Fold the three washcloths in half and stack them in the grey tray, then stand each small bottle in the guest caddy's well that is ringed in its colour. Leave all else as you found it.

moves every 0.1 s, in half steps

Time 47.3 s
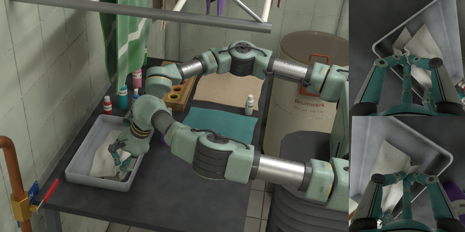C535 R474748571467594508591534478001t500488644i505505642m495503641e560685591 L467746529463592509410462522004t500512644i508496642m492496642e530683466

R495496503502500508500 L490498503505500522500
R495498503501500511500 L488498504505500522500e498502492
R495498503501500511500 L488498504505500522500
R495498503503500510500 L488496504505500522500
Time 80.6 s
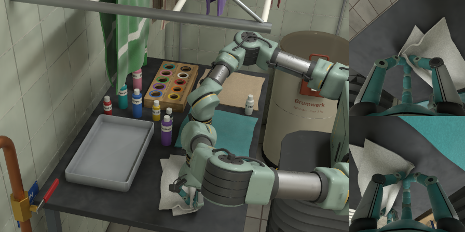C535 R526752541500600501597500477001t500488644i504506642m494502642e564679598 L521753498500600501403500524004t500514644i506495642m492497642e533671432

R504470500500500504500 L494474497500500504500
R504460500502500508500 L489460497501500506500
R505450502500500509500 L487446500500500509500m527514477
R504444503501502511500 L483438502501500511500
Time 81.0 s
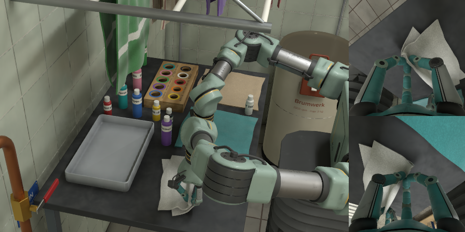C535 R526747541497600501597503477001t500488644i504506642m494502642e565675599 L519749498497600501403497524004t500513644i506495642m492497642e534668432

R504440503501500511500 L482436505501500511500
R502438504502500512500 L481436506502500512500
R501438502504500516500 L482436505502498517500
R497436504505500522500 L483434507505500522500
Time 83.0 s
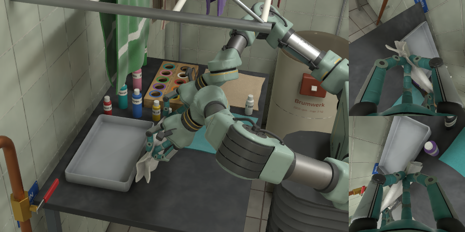C535 R501714551437576515574564482001t500488645i503505642m494502642e573658602 L491715509438577515426436518003t500514644i505495641m493498642e540652433

R445494528506500524500e493518504 L444494526506500524500
R445496530506500524500i476483477e493518504 L445496528506500524500
R446498531505500522500 L445498530506500524500
R446498531505500522500 L446498531505500522500
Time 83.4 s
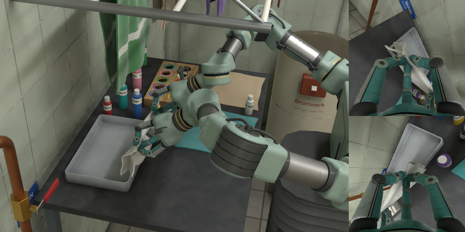C535 R491714556428567517566574485001t500488645i503505642m494502642e572660603 L481715513428568517434426516003t500514644i505495641m493498642e538655437

R447502533504500520500 L447502533504500520500
R447504536504500520500 L447504533506500519500
R449506537503500519500 L448508535506500519500
R449508537503502519500 L448508535506500519500
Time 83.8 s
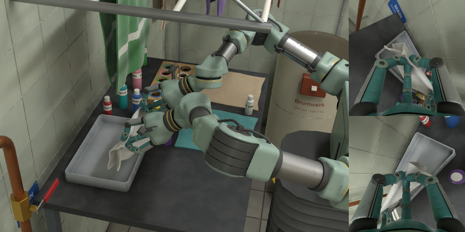C535 R482714561421559519557581486001t500488645i503505642m494501642e571665604 L472715519422559519443419514003t500514644i505495641m493498642e535660443

R448510535505500518500 L450510534505500518500e484534543
R448510535505500518500 L450510534505500518500
R448510535505500518500 L447508533505500518500
R447510533504500516500 L446510531504500516500
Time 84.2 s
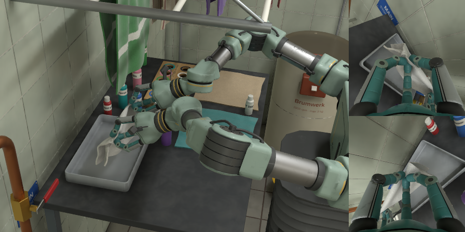C535 R474716567416551520550586488000t500488645i503505642m494501642e570670605 L463717525416551520450414512003t500514644i505495641m493498642e533665449

R446508531503500514500 L445508530503500514500
R445508530e484532488 L445508528m526513478
R445506528502500508500 L444506526502500508500
R445506528502500508500 L445506525502500508500
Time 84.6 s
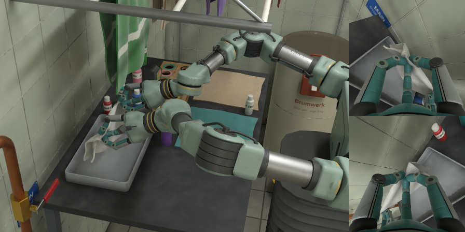C535 R464718572414546521544589489000t500488645i503505642m494501642e568675604 L454719530414546520455411512003t500514644i505495641m493498642e531671455

R444504526 L444506523
R443504524501500506500 L442506523502500508500
R442504523501500506500 L441506521
R443506522501500506500 L442504520501500506500
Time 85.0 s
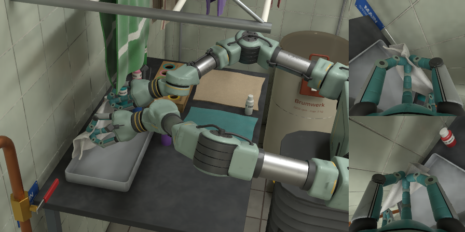C535 R455719576412543521542590490000t500488645i503505642m494501641e565680601 L444720534412543520459410511003t500514644i505495641m493498642e530677462

R445506521501502506500 L444504519503502505500
R449504519501502506500 L450504516503500505500
R458502514501500506500 L458504511503500505500
R471502509 L470502507
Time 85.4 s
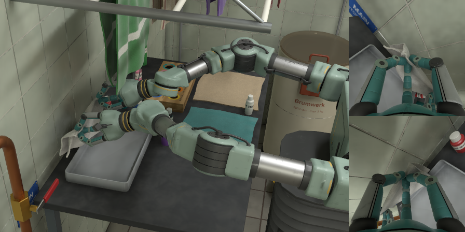C535 R446720579411540522539592490000t500488645i503505642m494501641e562685596 L436721537411541521461409510003t500514644i505495641m493498642e530683469

R485500506 L483498502
hold
hold
hold
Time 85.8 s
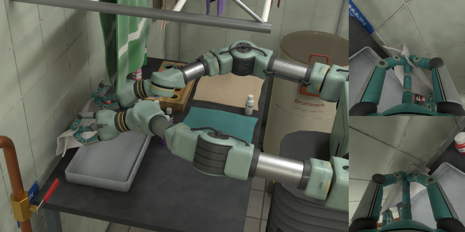C535 R443720580411539521538592491000t500488645i503505642m494501641e561687595 L433722537411540521462408510003t500514644i505495641m493498642e531685471

hold
hold
hold
hold
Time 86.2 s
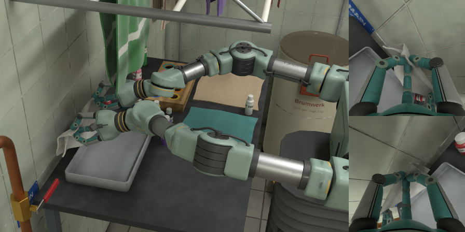C535 R443720580410539521538592491000t500488645i503505642m494501641e561687595 L433722537411540521462408510003t500514644i505495641m493498642e531685471

L504496498
R502498499 L504498498
R502502499 L504500498
R502508499 L504506498
R502516499 L504512498
R504524498502502499500 L504518498
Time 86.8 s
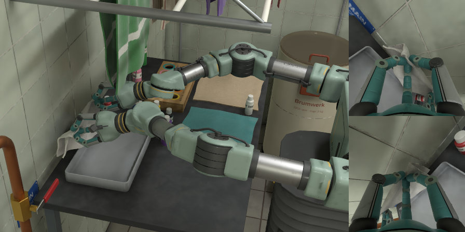C535 R443722580411539521538592491000t500488645i503505642m494501641e561688594 L433723537411540521462408510003t500514644i505495641m493498642e530686471

R504528498501502497500 L504522498502502499500
R508530498500502496500 L508526498500502496500e500514509
R514528497498500492500 L516524496498500492500
R522524495497500490500 L524522494497500490500
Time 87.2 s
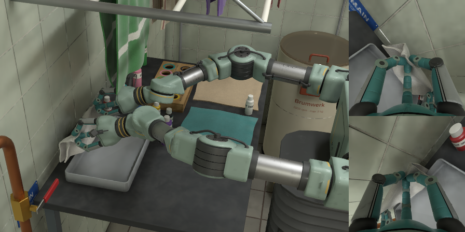C535 R444728580412542522541591490000t500488645i503505642m494501641e561690594 L434728537412542521459409510003t500514644i505495641m493498642e530687471

R529518495499500489500 L530516493499500489500
R533516494498500488500 L533516489499500489500
R534514491498500488500e503486505 L533514489498500488500
R534514491497500486500e502486504 L533516489497500486500
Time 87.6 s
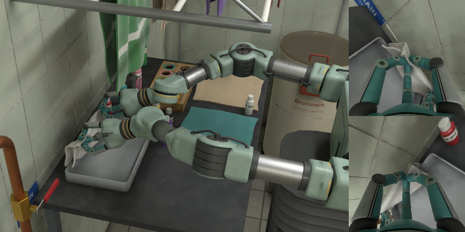C535 R449731578415548521546588489000t500488645i503505642m494501641e562689596 L439731536415548521454412511003t500514644i505495641m493498642e530686469

R534514491496500484500 L533514489496500484500
R535514493495500482500 L534514491495500482500
R535514493495500482500 L534514491495500482500
R532516492495500482500 L534516491495500482500
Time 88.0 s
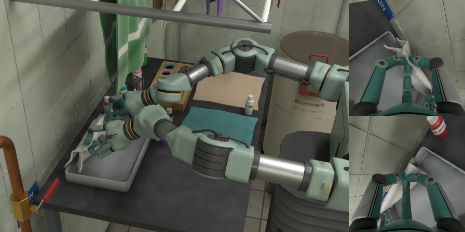C535 R454734577419556520554583487000t500488645i503505642m494501642e563686598 L444734535419556519446417514003t500514644i505495642m493498642e530684467

R530516493497500481500 L532516492497500481500
R529516491496500480500 L531516490496500480500i476516478
R530518493495500478500 L529516491496500480500
R530518493495500478500 L529518491495500478500
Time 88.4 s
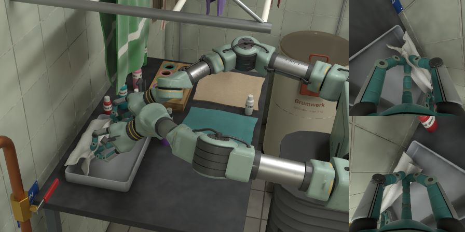C535 R458737576426565518563576485001t500488645i503505642m494502642e563684598 L448737534426565518437424516003t500513644i505494642m493498642e530682465

R530520493495500478500 L530520493495500478500
R528520494495500478500 L527522492495500478500
R527520492495500478500 L527522492495500478500
R527520492495502478500 L527522492495500478500
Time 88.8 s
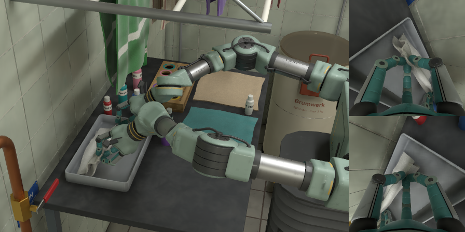C535 R463741575435574516572567483001t500488645i503505642m494502642e563684598 L452741533434574516429432518003t500513644i505494642m493497642e530682466

R527520492495500478500 L527520492495500478500
R527520492495500478500 L529520491495500478500
R527520495495500478500 L528520494495500478500
R528522494495500478500 L527520492495500478500
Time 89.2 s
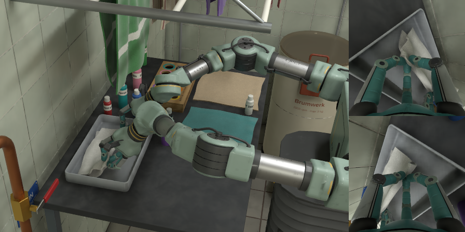C535 R467745574444582514579558481001t500488644i503506642m494502642e563684597 L457745532444581514421442520003t500513644i505494642m493497642e530682467

R526520493495500478500 L526520493495500478500
R524518494494500481500 L524518494496500480500
R518514495497500486500 L519512494496500484500i476517477
R514508497497500490500 L514508497
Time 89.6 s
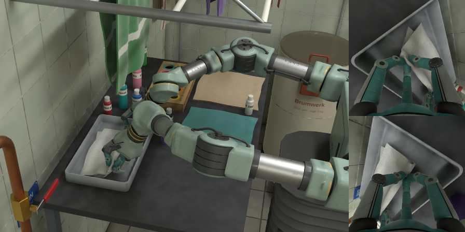C535 R470749573452587512585549480001t500488644i503506642m494502642e562684596 L460749531452587512415451521003t500513644i505494642m493497642e530683468

L510502497
R506500499
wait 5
L503496496
hold
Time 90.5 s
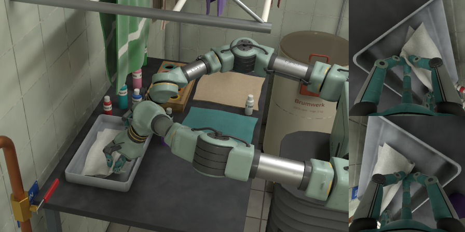C535 R471749573454588511586547479001t500488644i503506642m494502642e562684596 L461749531453588511415452521003t500513644i505494642m493497642e530684468

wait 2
Lt500478486i478516480m524513480
Lt500479487i479515482m523512482
Lt500480489i481514484m521511484
Lt500489495i491508493m511505493
Lt500501501i505500502m497497502
Lt500506502i511497504m491494504
L505496497t500506502i512497504m490494504
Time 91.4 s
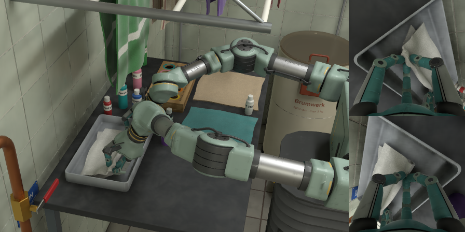C535 R471749573454588511586547479001t500488644i503506642m494502642e562684596 L461749530453588511415452521014t500517646i512492645m488493645e530684468

L509492495t500505501i510497503m491495503
L512486496t500502500i504499501m497498501
L515480494501498502500t500499500i500499500
L516476496502498504500t500499500i498500500m501501500
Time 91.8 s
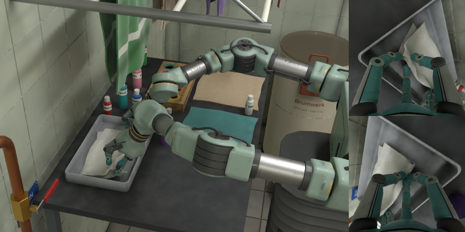C535 R471749573454588511586547479001t500488644i503506642m494502642e562684596 L462747530453588511415452521024t500519647i518490647m483490647e530682467

L513472495503498505500
L510470497504500507500
L505468497502500508500
L502468499503500510500
